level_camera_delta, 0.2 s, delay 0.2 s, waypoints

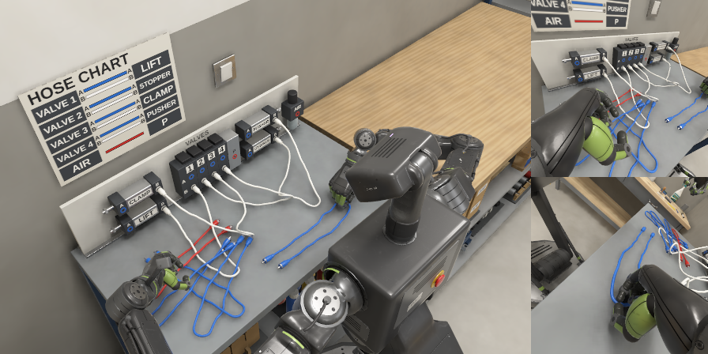R 216 1147 1036, 3 100 -4, -66 -1 -75, 0, tips 18 35 107, 20 51 108, 7 44 68, -10 41 60, -21 40 55. L -228 965 663, 59 74 31, 46 1 -89, 14, tips 17 -26 107, 17 -68 108, 7 -44 74, -10 -41 66, -21 -39 60. Base. Camera 1147, -3 70 72, 100 4 0

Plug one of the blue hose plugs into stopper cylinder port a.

R500502500500500500501t500505498i500496497m500500500r500500500l500500499 L499500500500500500501i500500500m500500500l500500500 B500500501
